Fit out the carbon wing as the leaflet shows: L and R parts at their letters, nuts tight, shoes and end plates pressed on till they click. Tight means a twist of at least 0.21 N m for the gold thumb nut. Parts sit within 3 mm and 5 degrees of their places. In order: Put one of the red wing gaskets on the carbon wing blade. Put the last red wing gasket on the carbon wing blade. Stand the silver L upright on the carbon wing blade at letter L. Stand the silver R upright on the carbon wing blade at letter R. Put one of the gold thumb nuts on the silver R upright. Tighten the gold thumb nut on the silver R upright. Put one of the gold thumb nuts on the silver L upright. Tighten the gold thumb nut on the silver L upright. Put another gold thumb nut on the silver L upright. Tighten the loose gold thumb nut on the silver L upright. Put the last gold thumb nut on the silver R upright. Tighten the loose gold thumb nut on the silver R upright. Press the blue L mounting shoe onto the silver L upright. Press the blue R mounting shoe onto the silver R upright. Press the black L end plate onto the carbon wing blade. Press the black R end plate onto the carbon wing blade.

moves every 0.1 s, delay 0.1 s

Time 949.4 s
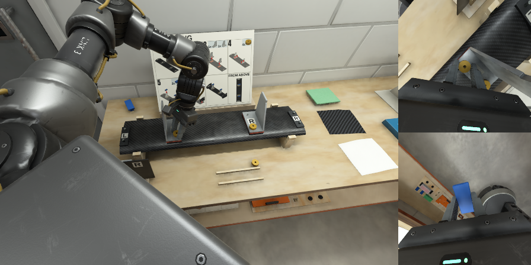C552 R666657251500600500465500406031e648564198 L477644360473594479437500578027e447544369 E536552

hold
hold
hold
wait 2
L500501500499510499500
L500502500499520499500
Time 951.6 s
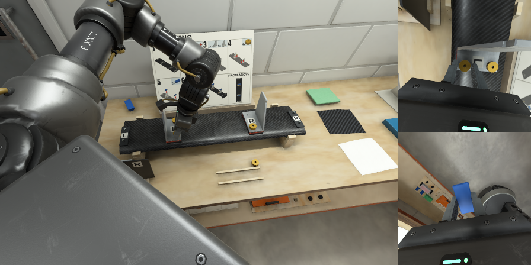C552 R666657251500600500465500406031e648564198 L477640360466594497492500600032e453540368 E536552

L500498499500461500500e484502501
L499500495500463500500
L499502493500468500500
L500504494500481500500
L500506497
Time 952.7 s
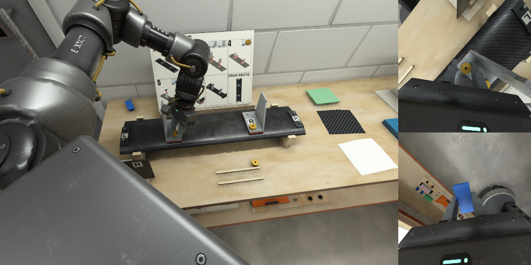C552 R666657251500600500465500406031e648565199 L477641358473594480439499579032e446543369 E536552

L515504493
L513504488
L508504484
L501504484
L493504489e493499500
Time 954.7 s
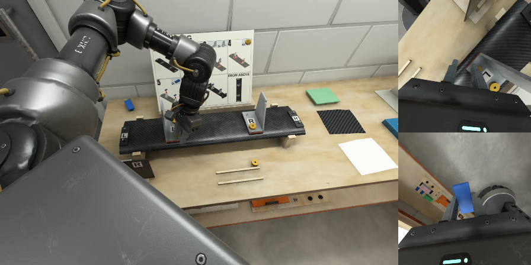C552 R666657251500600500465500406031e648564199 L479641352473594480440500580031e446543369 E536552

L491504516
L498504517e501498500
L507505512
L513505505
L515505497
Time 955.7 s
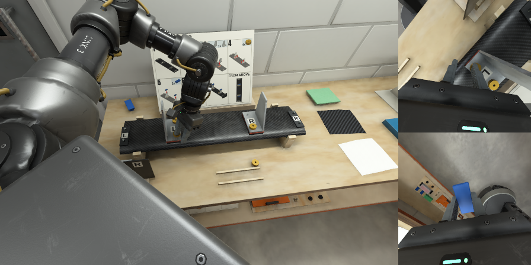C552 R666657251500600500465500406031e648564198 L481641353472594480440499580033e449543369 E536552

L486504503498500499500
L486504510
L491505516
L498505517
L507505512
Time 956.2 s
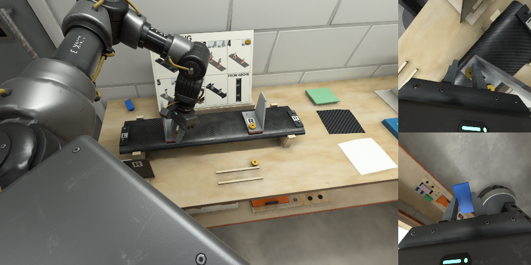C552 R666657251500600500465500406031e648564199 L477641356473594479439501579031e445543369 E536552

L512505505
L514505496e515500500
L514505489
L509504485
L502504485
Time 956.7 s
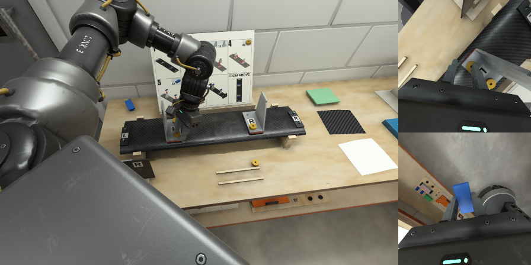C552 R666657251500600500465500406031e648565198 L482642355472594480439499579033e451543369 E536552

L494504489
L488504494
L485504503
L485504510
L491505516
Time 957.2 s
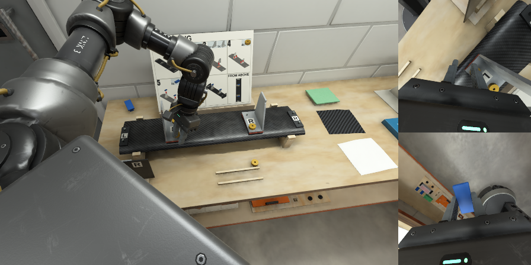C552 R666657251500600500465500406031e648565199 L478642353473594479440500580031e445543369 E536552

L498505516
L507505511
L512505505
L515505497
L514505490
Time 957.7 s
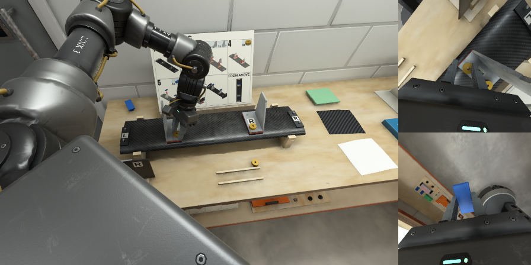C552 R666657251500600500465500406031e648565199 L479642358472594479439500579032e449544369 E536552

L509505485
L502504484
L495504489
L489504495
L486504503
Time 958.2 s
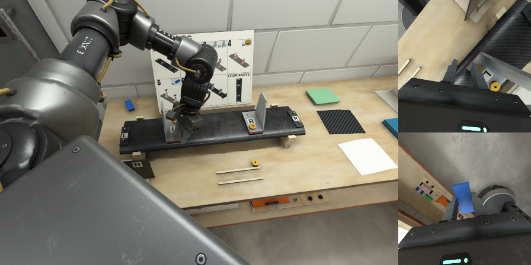C552 R666657251500600500465500406031e648565198 L481642352473594480439499580032e448544369 E536552

L486504510
L491505516e494498500
L498505516
L506505512
L512505505
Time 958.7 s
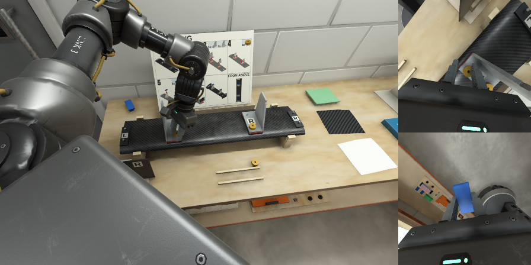C552 R666657251500600500465500406031e648565199 L477642357473594479439500580031e446543369 E536552

L515505497
L514505490
L509505485
L503504484
L495504488
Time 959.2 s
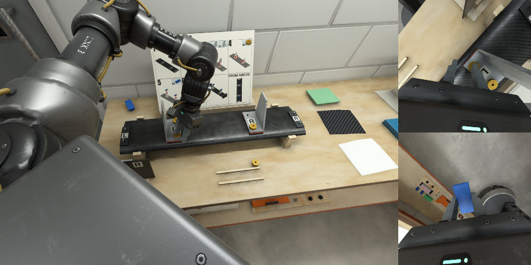C552 R666657251500600500465500406031e648565198 L482642354472594480439499579033e450544369 E536552

L489505495
L486505503
L486504511
L491505516
L497505517
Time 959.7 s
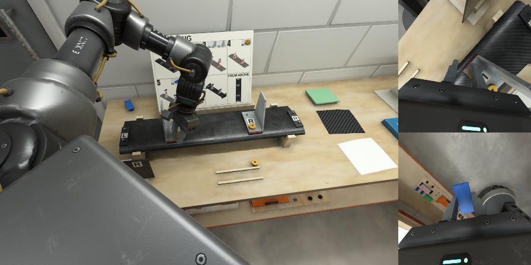C552 R666657251500600500465500406031e648565199 L477642355473594479440500580031e445544369 E536552

L501505512
hold
hold
hold
L505504502
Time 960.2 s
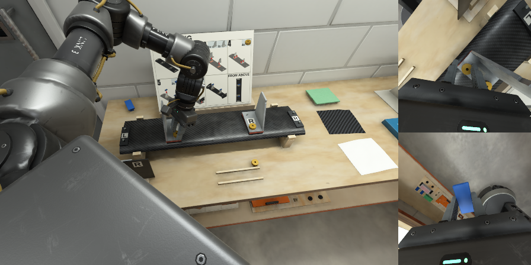C552 R666657251500600500465500406031e648565199 L477642358473594479439500579031e445544369 E536552

L511504501
L515504496
L515504489e513499500
L509504485e506500500
L503504484
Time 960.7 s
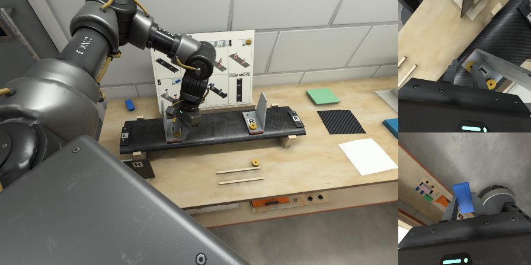C552 R666657251500600500465500406031e648565198 L482642355472594480439499579033e451543369 E536552

L494504488
L489504495
L486504503
L486504511
L491504516
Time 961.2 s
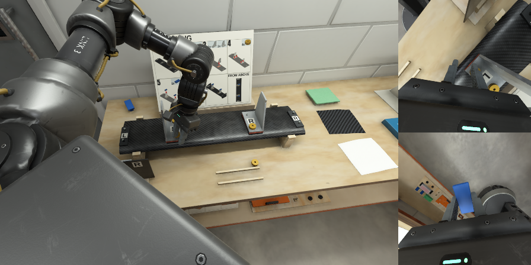C552 R666657251500600500465500406031e648564199 L478642353473594479440500580031e445544369 E536552

L498504517
L506504511
L512504504
L515504496
L514504489
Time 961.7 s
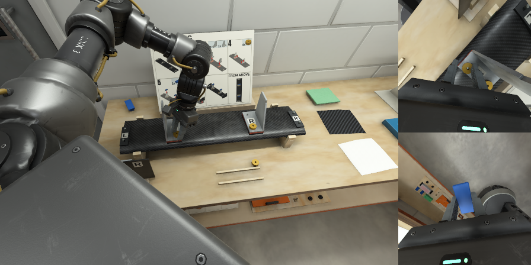C552 R666656251500600500465500406031e649564199 L479642358472594479439500579033e449544369 E536552

L509504485
L502504485
L495504489
L489504493
L490504496
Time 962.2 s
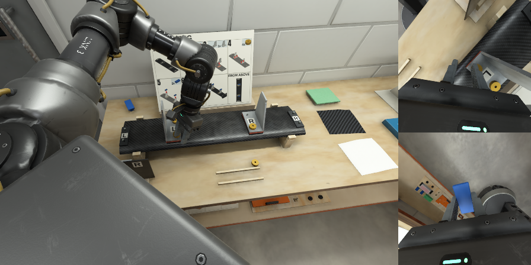C552 R666657251500600500465500406031e648564198 L481642352473594480440499580032e448544369 E536552

hold
L496504499
hold
hold
L497500499499500500511
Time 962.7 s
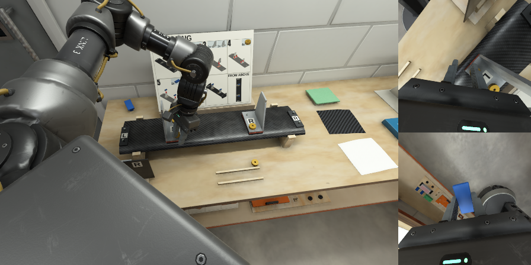C552 R666657251500600500465500406031e648564198 L479642352473594480440500580031e446544369 E536552

L496497502499499500500
L495497516499498500500
L496498528500496500500e499495499
L498503523
L500507510
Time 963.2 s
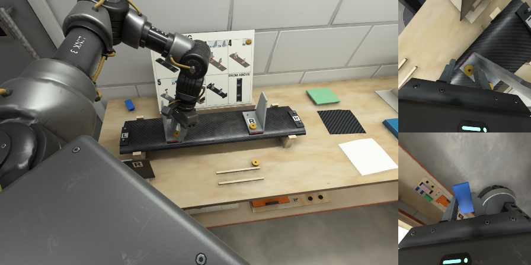C552 R666656251500600500465500406031e648564198 L478641359474594478437501578042e445543368 E536552

L500509501
L500508499
L499505500
hold
hold
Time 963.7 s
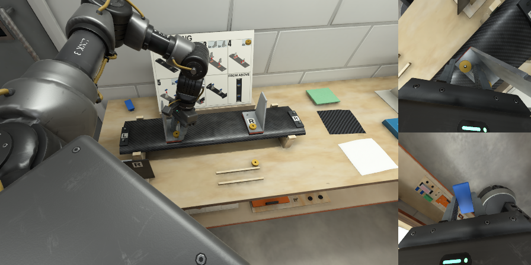C552 R666657251500600500465500406031e648564198 L478645360474594478437501578042e446545369 E536552

L500500500500500500460
L500500500500500500460
L500500500500500500460
L500500499500500500471
hold
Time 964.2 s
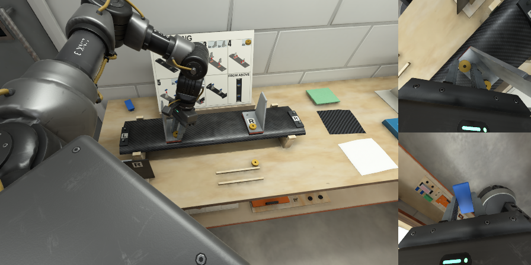C552 R666657251500600500465500406031e648565198 L478645360474594478437500578027e446545368 E536552

hold
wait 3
L500500499500507500500
L500500499500514500500
L500500500500518500500
L501500500499518500500
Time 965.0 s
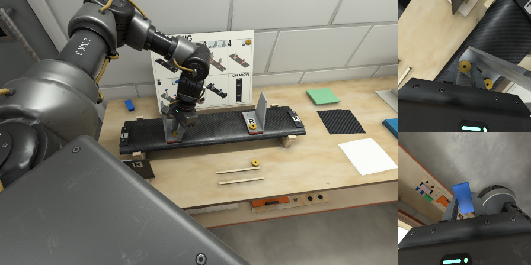C552 R666657251500600500465500406031e648565198 L477645360471594482449500586027e448545369 E536552

L501500500499518500500
L501500500500518500500
L501500500500518499500
L501500500500518499500e509494499
L501500500500518500500
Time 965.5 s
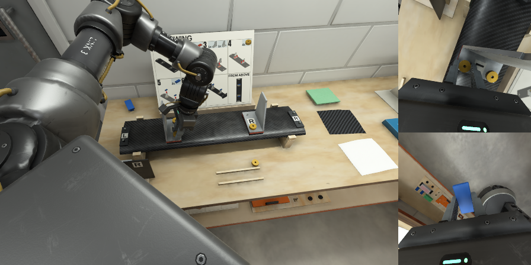C552 R666657251500600500465500406031e648565198 L477645360467594492476500597027e452543369 E536552

L501500500500518500500
L500500499499514500500
L500500499499510500500
L500500499499508500500
L500500500500499500500
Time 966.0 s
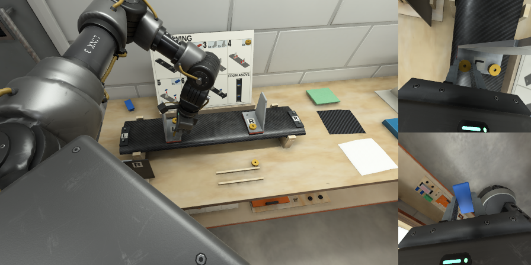C552 R666657251500600500465500406031e648565198 L478645360466594498497501600027e455542368 E536552

hold
hold
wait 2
L500500500500499500515
L500500500500499500514
hold
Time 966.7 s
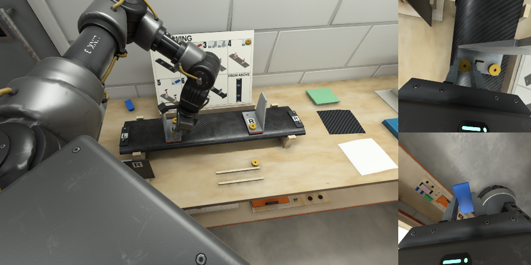C552 R666657251500600500465500406031e648565198 L478645360466594498494500600029e455542368 E536552

hold
L500499500
L501494500
L504488500
L506483500
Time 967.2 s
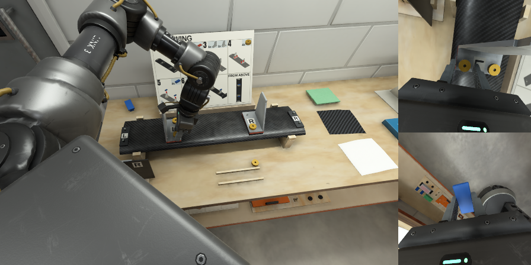C552 R666657251500600500465500406031e648565198 L478644360466594497493501600040e455541368 E536552

L509482499500502500504e509482497
L518487496500508500500e521484496
L529494493500515500500
L541499489500523500500
L550501486500528500503
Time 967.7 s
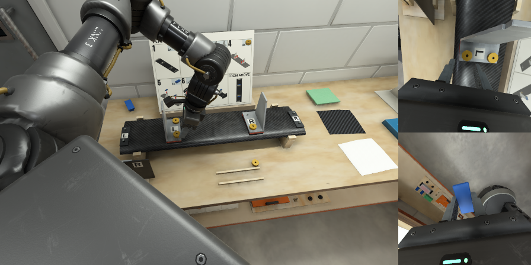C552 R666657251500600500465500406031e648565198 L487638358466594502507500600044e467536366 E536552

L555501484500531500500e560495483
L556502483500531500500e562489477
L555504484501531500500e559491474
L554507485501531499505e552499474
L553511485500532499500e545505475
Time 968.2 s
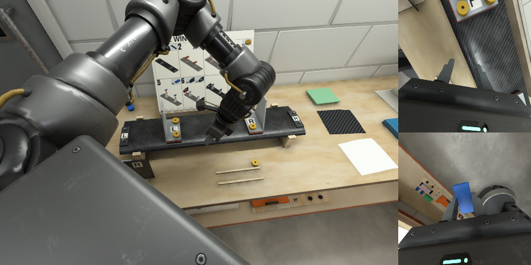C552 R666657251500600500465500406031e648565198 L514639351471594520557500582052e496534355 E536552

L553515485500532499500
L553518485500531500500
L553520484500531500503
L553520484500531499500e530521477
L549520485500529499500e523523481
